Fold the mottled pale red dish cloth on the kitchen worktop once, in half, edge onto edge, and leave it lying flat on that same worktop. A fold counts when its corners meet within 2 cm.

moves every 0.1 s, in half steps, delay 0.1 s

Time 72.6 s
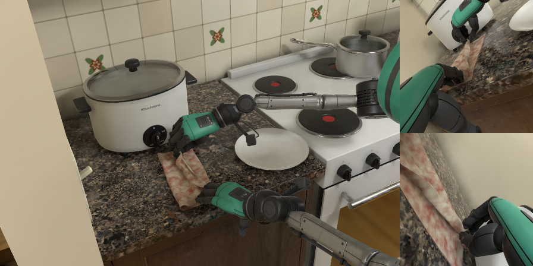C533 R475659476442579516427458446000t516545622i520557626m504554624r487551622l472552610e603628476 L505669425474592530560540431096t515512623i521394624m504394625r487393622l472396602e578615325

R501476497498502492500
R504480502495500489500
R509488506493498485500
R513500511493498488500
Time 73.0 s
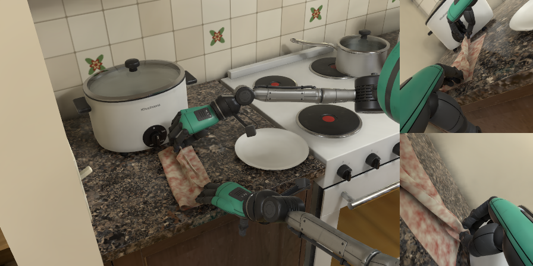C533 R476655476447584514424461447000t516545622i520557626m504554624r487551622l472552610e602626478 L505669425474592530560540431096t515512623i521394624m504394625r487393622l472396602e578615325

R517510513493496492500
R518518515492494495500
R517520513492494495500
R513518511492496495500
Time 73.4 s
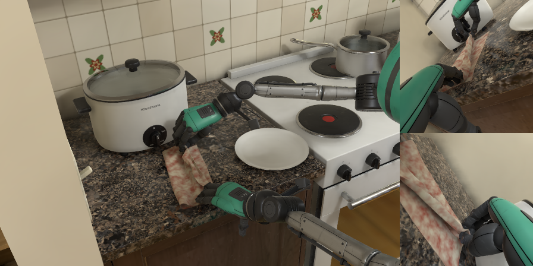C533 R480657478451587508424462447000t516545622i520557626m504554623r487551622l472552610e603625479 L505669425474592530560540431096t515512623i521394624m504394625r487393622l472396602e578615325

R509514506
R503506505497498499500
R501502502
hold
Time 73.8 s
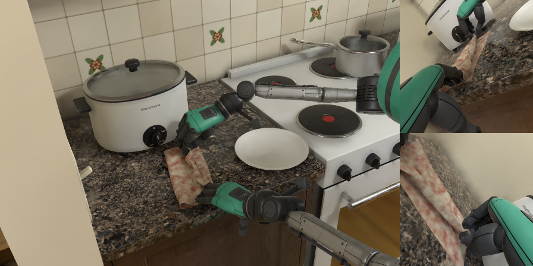C533 R482659479452588505425462447000t516545622i520557626m504554623r487551622l472552610e603626478 L505669425474592530560540431096t515512623i521394624m504393625r487393622l472396602e578615325

hold
hold
R501500502502502496500
R503498501505504492500t501511496i500488496m500499500r500502500l500502500 Lm500504500
R503494501505504490500t500496500i501499498m500505501r500509500l500509500e499474517
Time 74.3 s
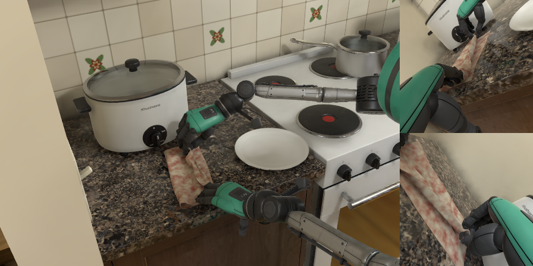C533 R482659479453588505424463447000t516545622i520557626m504554623r487551622l472552610e603626478 L505669425474592530560540431096t515512623i521394624m504393625r487393622l472396602e578615325

R503490501502506487500t499491502i501501499
R503486501498510485500t499483502i500507499m500511501r500511500l499511500 Lm500504501
R500482500497512483500t499488503i500505501m500504501r500504500l500505500
R496474493496514481500t500490502i500508501m500507501r500507500l501508500
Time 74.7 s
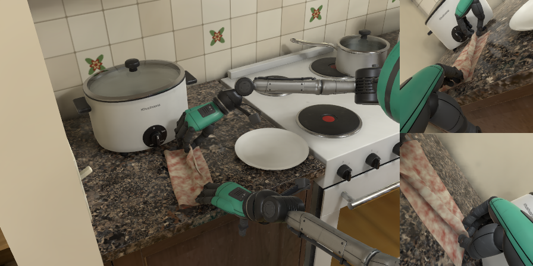C533 R483658479461592508419470450008t515537623i521559625m504560625r487560622l472561610e603621481 L505669425474592530561540431096t515512623i521394624m504393625r487393622l472396602e578615325

R492468484494518478500t500497500i500503500m500502500r500503500l501504500 L499504498
R490470476493520476500t500494500i500507500m500508500r500508500l500508500
R489476470490520476500t500500499i500501500m500501500r500501500l500501500
R488484465487518475500t500495500i500505500m500505500r500506500l500505500e457468514 Li500501500
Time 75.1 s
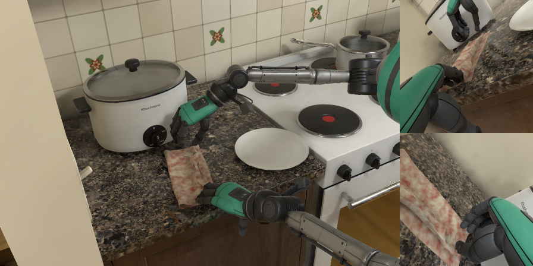C533 R482652477476597508410481461024t515528624i521566625m504566625r487566622l473569610e598615485 L505669425474592530561540431096t515512623i521394624m504393625r487393622l472396602e578615325

R488490465487516475500t500498500i500501500m500501500r500502500l500501500 Lm500504502
R491498473489514478500t500492500i500507500m500507500r500508500l500507500 Li500503501
R493502481492510484500t500492500i500508500m500508500r500508500l500508500 Li500504502
R498502492495506489500 Li500501501m500504501
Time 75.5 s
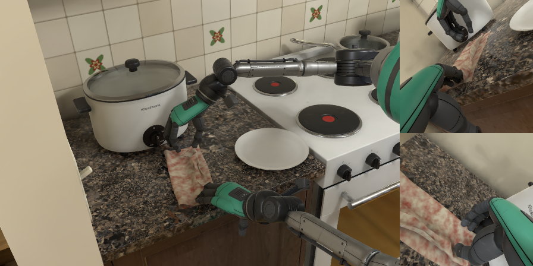C533 R481650470494600502404494473032t515523624i521570626m504570625r487571622l472573610e589609487 L505669425474592530560540431096t515512623i521395624m504394626r487393622l472396602e578615325

hold
Li500499500
Lm499504501
R499502498
R502506492499500503500
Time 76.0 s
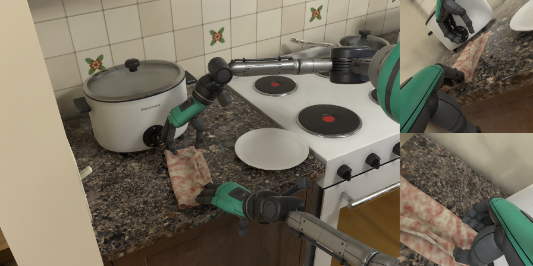C533 R481650468499600500403499475046t515517624i521577625m504577625r487578622l472580610e587608487 L505669425474591531560540431096t515512623i521395624m504394626r487393622l472396602e578615325

R506510487500500504500 L501504497m499504500
R511518479499502505500 L501502497
R514526473499502505500 Li500499499e504504502
R513530471 L500498500
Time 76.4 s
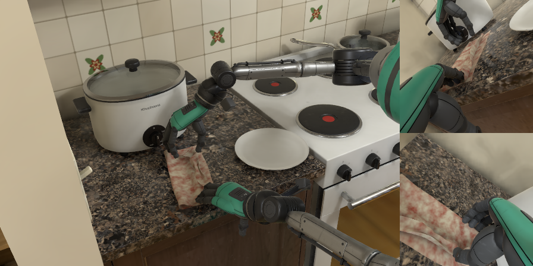C533 R482652466496600499403496476046t515517624i521577625m504577625r487578622l472580610e589610487 L505669425474592530560540431096t515512623i521395624m504394625r487393622l472396602e578615325

R510528478 L500496500m500503501e503506501
R506522487 L500496500e502504499
R503514493 L499496498i500500501e502504499
R502506499 Li500501501m501501500
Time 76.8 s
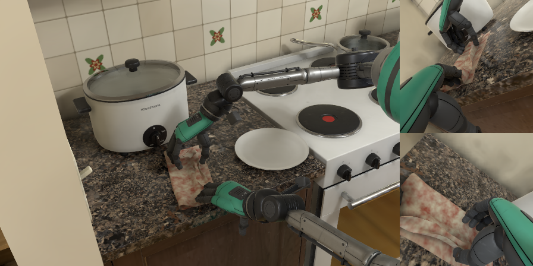C533 R484658461495600499403495476046t515517624i521577625m504577625r487578622l472580610e592611486 L505668425474592530561540431096t515512623i521394623m503396626r487393622l472396602e579616325

Li500501501m501500500
Lm501498499
hold
Lm500498500
hold
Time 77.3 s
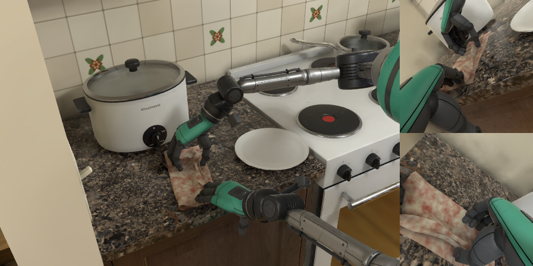C533 R484659461495600499403495476046t515517624i521577625m504577625r487578622l472580610e592611486 L505668425474592530561539431096t515512623i521394624m504395625r487393622l472396602e579616325

R501502497
R502506496 L501496502
R502510496
R502510499 L500496500
L502496499
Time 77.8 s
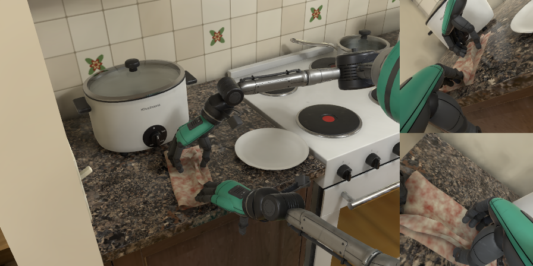C533 R484660461495600499403495476046t515517624i521577625m504577625r487578622l472580610e592612486 L505667425474592530561539431096t515512623i521394624m504394626r487393622l472396602e579616325

R500504500
hold
hold
hold
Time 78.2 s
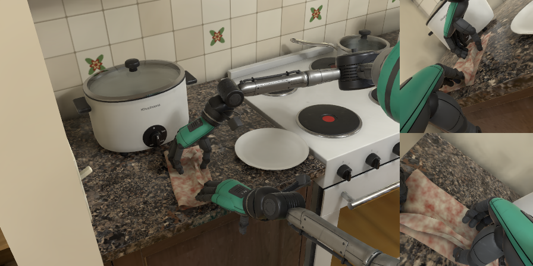C533 R484661461495600499403495476046t515517624i521577625m504577625r487578622l472580610e592612486 L505667425474592530561539431096t515512623i521394624m504394626r487393622l472396602e579616325

hold
R500502500499502498500t501499500
R500504500500502496500
hold
R500504500501500497500
R499504498t501497501i500502500m500502500r500501500l500502500
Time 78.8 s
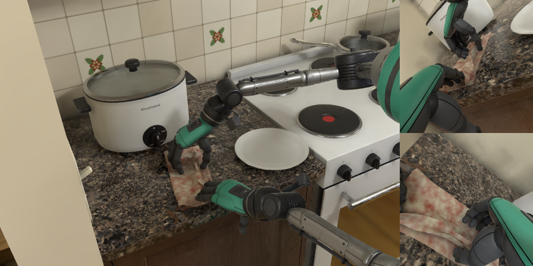C533 R484661461497600499403497477046t515517624i521577625m504577625r487578622l472580610e591611486 L505667425474592530561539431096t515512623i521394624m504394626r487393622l472396602e579616325

hold
R497504499t501495501i500504500m500503500r500503500l500503500
R497504499t502494500
R497506499t502493500i500503500m500503500r500504500l500503500
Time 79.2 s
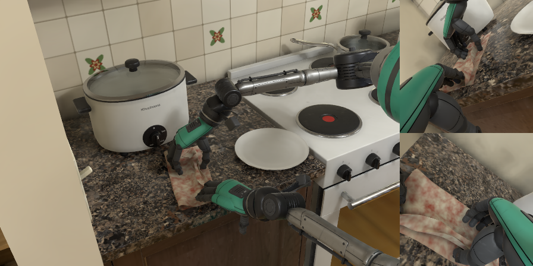C533 R484661461498600499403497477049t514515625i521579625m504579625r487579622l472582610e590611486 L505667425474592530561539431096t515512623i521394624m504394626r487393622l472396602e579616325

R497506499t502493500
R497504499t502492500i500503500m500504500r500504500l500503500
R497504499t502492500m500504500r500502500
R497504499
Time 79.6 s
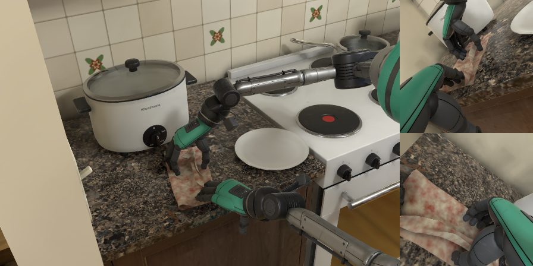C533 R483661460498600499403498477057t515510625i521582625m504582625r487583622l472585610e589611486 L505667425474592530561539431096t515512623i521394624m504394626r487393622l472396602e579616325

Rm501503500
hold
Rt500499500i500499500m500501500r500499500l500499500
Rt500507500i500496500m500498500r500494500l500494500
R500504500t500506500i500497500r500495500l500495500
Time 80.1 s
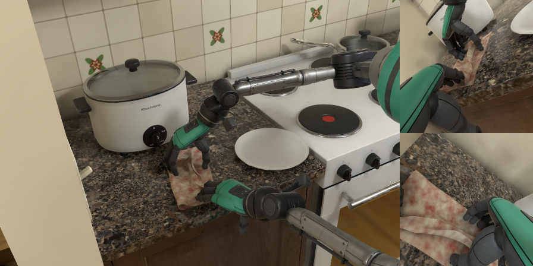C533 R482661460498600499403498477064t516506624i521584625m504586625r487584622l472586610e589611486 L505667425474592530561539431096t515512623i521394624m504394626r487393622l472396602e579616325

R498504501t500503500i500501500m500500501r501500500l500501500
R496504500t500497500i500507500m500505500r500509500l500508499
R495504499t500495500i500508500m500506500r500510500l500509499
R495504499t499496500
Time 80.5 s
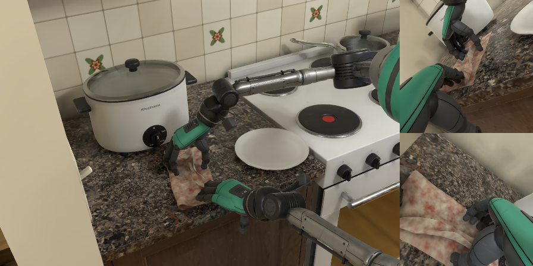C533 R482661460498600499403498477062t516508624i521584626m504585625r488583622l472586610e588611486 L505667425474592530561539431096t515512623i521394624m504394626r487393622l472396602e579616325

R495504499t499494500i500505500m500506500r500505500l500505499
Rt500494500
Rt500495500m500505500
Rt500496500
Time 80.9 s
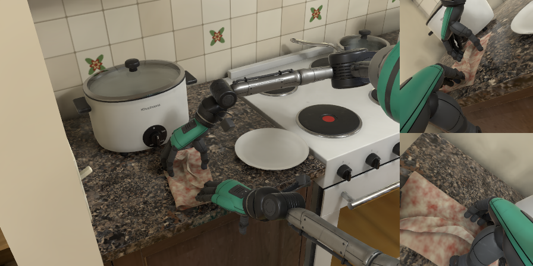C533 R481661460498600499403498477074t515503624i521591626m504592625r487592622l472592608e587610486 L505667425474592530561539431096t515512623i521394624m504394626r487393622l472396602e579616325

hold
Rt500499500r500499500l500501500
Rt501507500i500497500m500498500r500495500l500497501
Rt501515500i500493500m500495500
Rt501523499i499489500m500493500 L498502501
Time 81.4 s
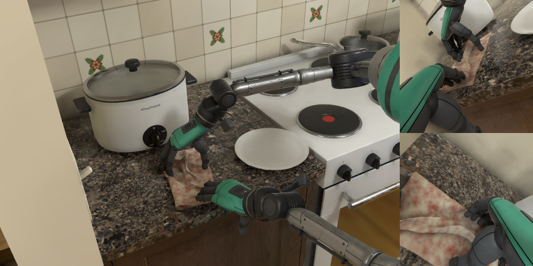C533 R481661460498600499403498477077t515501625i521592626m504594625r487592622l472593608e587610486 L505667425474592530561539431096t515512623i521394624m504394626r487393622l472396602e579616325

Rt501517499m500493500r500497500l500497500 L498506501
R498504501t501510499i500494500m500493500r500493500l500493500 L498510501
Ri500495500m500492500r500490500l500490500 L498510501
Rt500501500r500490500l500491500 L498508501
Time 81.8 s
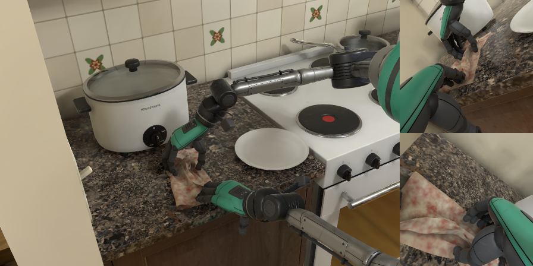C533 R481661460498600499403498477049t515519624i520581626m504586625r488585622l473586609e587610486 L505668425474592530561539431096t515512623i521394624m504394626r487393622l472396602e579616325

Rt500499500m500495500r500493500l500494500
Ri500497499m500497500r500495499l500496500
Ri500498500m500497500r500496499l500497500
hold
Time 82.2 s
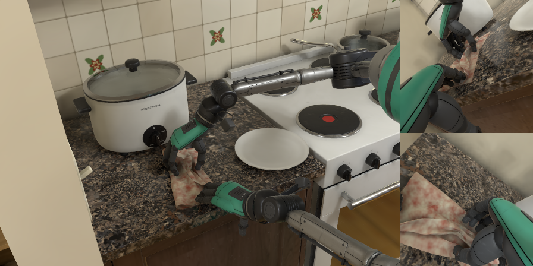C533 R481661460497600499403497477043t516520624i521577625m504579625r488574622l473576609e587610486 L505669425474592530561540431096t515512623i521394624m504393625r487393622l472396602e579616326

Rr500498500l500498500
Ri500499500m500499500 Lm499502500
R500498500t500498501i501500500r500500501
R500492500501500497500t499492501i500505500m500505500r500507501l500506501 L497504499
R499484498502500492500t499495501i500504500m500503500r500508500l500507500
R498476492504500488500t500490500i500509500m500509500r500513500l500514500 L499504498
